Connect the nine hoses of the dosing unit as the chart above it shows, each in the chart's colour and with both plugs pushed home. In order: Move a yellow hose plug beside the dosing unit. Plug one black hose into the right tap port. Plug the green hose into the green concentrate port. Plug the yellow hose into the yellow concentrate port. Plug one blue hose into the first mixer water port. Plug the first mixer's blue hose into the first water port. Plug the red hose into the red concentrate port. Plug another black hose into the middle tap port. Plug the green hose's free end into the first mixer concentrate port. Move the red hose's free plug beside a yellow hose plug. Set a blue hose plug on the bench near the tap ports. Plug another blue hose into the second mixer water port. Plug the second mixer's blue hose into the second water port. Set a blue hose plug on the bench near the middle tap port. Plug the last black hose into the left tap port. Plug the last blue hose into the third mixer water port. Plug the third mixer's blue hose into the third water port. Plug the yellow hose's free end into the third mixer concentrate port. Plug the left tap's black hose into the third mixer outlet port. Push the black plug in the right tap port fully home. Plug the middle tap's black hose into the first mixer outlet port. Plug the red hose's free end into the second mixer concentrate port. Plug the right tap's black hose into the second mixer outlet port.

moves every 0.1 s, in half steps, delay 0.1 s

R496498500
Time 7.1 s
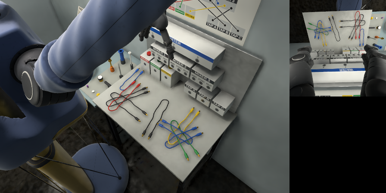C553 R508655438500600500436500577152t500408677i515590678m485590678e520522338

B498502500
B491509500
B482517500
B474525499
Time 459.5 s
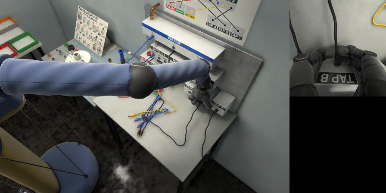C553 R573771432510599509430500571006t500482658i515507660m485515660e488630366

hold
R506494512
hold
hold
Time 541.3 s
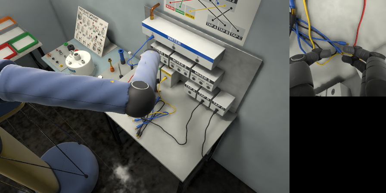C553 R503769456509599508496492600028t500472659i515522660m485522660e487637351

Rt500501500
Rt500501499i500499499m500499499
Rt500504498i500496498m500496499
Rt500501500i500499500m500500501
Rt500503500i500498500m500498500
Rt500501501i500502501m500502501
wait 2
R496500506
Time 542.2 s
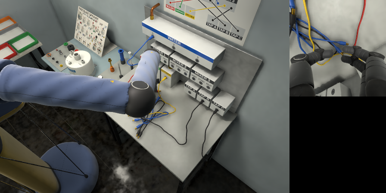C553 R503769456509599508496492600021t500477658i515521660m485521660e487637351

R496504512
R496510520
R499514526
R499518530498498500500
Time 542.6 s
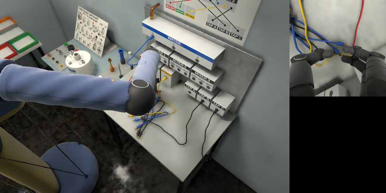C553 R502771459509599508496492600021t500477658i515521660m485521660e487638354

R497522534
R497522538500498498500
R499520538500498498500
R501518538e497512550
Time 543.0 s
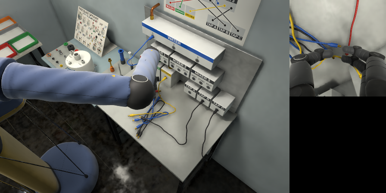C553 R503777466509599508495493600021t500477658i515521660m485521660e486641362

R505518538498498500500
R507514534
R505512528500498498500
R504508518500498498500
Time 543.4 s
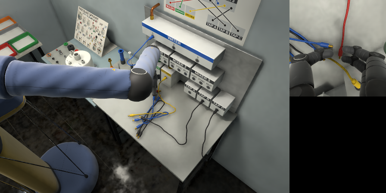C553 R504781474508599506493494600021t500477658i515521660m485521660e485644372

R504504514
R502500508
hold
hold
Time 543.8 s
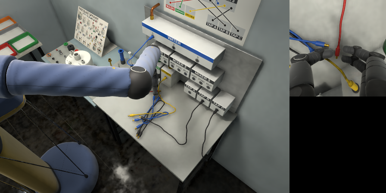C553 R505782476509599506492494600021t500477658i515521660m485521660e485645376

hold
R498500502
R500504504496498500500
R502508504494498500500
R504510504494498498500
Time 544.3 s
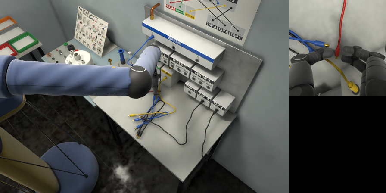C553 R506783477508600505492496600021t500477658i515521660m485521660e485645377

R504512502494500498500
R502508502494500498500
hold
hold
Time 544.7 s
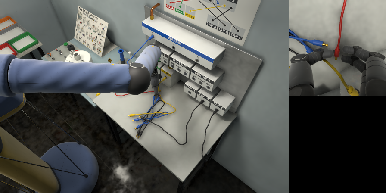C553 R507786477509600501491500600021t500477658i515521660m485521660e484647382

R498496498500500500500
hold
R498498500
R496502500
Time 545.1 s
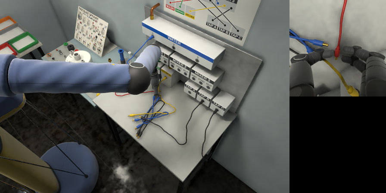C553 R507786477509600501491500600021t500477658i515521660m485521660e483647382

R496506500
R496508500
R496506500
R498506498
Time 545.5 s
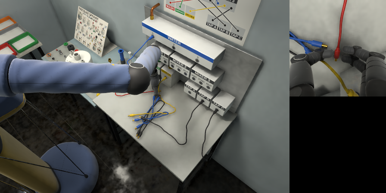C553 R507788477509600501491500600021t500477658i515521660m485521660e483648383

R498506498
R496508500
R496508500
R498496500
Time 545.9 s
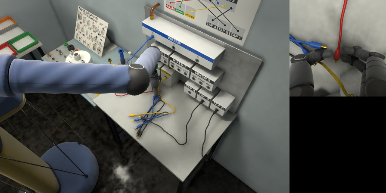C553 R507790477509600501491500600021t500477658i515521659m485521660e483649383

hold
Ri500501501
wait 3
Rt500501500i500500501m500499500
Rt500505500i500496500m500495500
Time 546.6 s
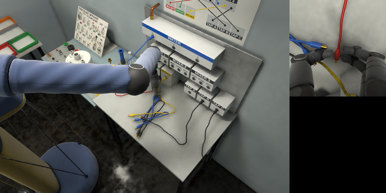C553 R507789477509600501491500600021t500477658i515521660m485521660e483649383

Ri500495500
R500498500t500504500i500495500m500495500
Rt500503500i500495500m500495500
Rt500503500i500496500m500495500
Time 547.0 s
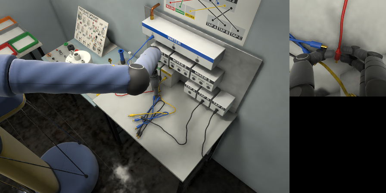C553 R507790477509600501491500600012t500482658i515516660m485516660e483649383

Rt500498500i500496500m500500499
R498496500t500501499i500499500m500498499
Rt500504498i500497499m500496498
R496492500t500507497i500496498m500494498
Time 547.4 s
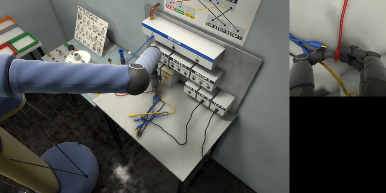C553 R507789477509600501491500600010t500481659i515514660m485515660e483649383

R494488498
R494484498t500506497m500494498
R494484500t500506497i500495498
R496488502
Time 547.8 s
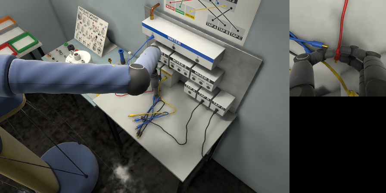C553 R507788477509600501491500600008t500483659i515514660m485514660e483648382

R496492500
R498494500
hold
hold
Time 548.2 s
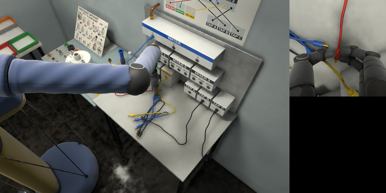C553 R507787477509600501491500600008t500483659i515513660m485513660e483647382

R496496500
R492492496500502502500
R488486490502504502500
R484482484504504500500
R478480478506506500500
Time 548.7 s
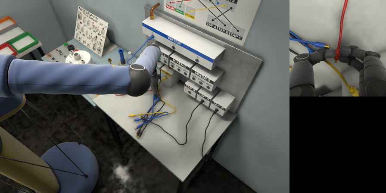C553 R505785475508600502493499600008t500483659i515513660m485513660e484647380

R473478471506510500500
R473480463506516500500
R475486454504520502500
R477490450502522502500e501498448
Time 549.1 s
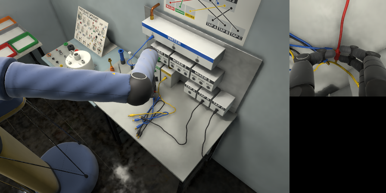C553 R500781469509599505502495600008t500483659i515513660m485513660e485646369

R477494450502522500500
R475496452502522500500
R471498455500524500500
R469496459500524500500
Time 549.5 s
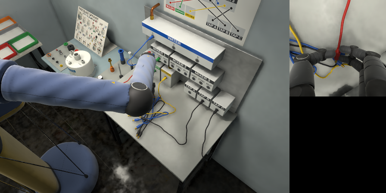C553 R496781458510599505519493598008t500483659i515513660m485513660e485646357

R465498463498524500500
R461500467498524500500e498506480
R459502469498526502500
R459504471498526502500
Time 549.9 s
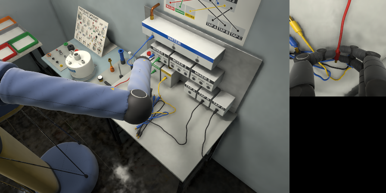C553 R489781450511599503536493593008t500483659i515513660m485513660e484647351

R458504477496524502500
R454506483496524502500
R450506493496522502500
R450510501494522502500
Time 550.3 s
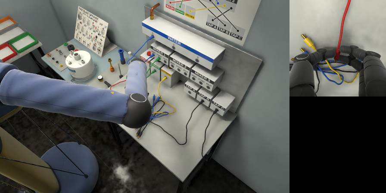C553 R480783445509600499553496585008t500483659i515513660m485513660e483650349

R456512509494518504500e497516534
R464512511496514504500
R474508509496510502500
R480506504
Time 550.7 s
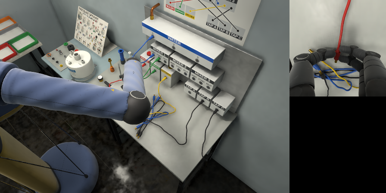C553 R471786447507600495563500577008t500483659i515513660m485513660e483653354

R490500502498504500500
R494498502500502500500
hold
R498498500
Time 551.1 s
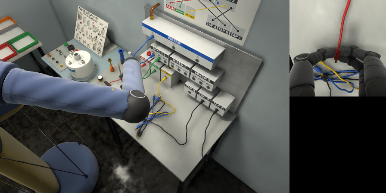C553 R470786447506600494565501576008t500483659i515513660m485513660e482655356

hold
R502496496
R508496494
R514496492500498500500
R518496490
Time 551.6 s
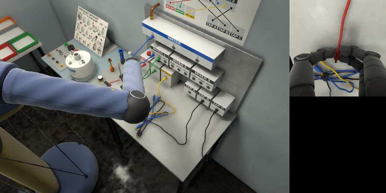C553 R471786447506600494565501576008t500483659i515513660m485513660e482655355

R520496488500498500500
R518496488
R518500490500498498500
R514506494
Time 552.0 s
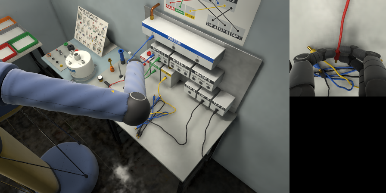C553 R475786444506600494564501577008t500483659i515513660m485513660e482654353

R510510496
R506508498
R500504500
hold
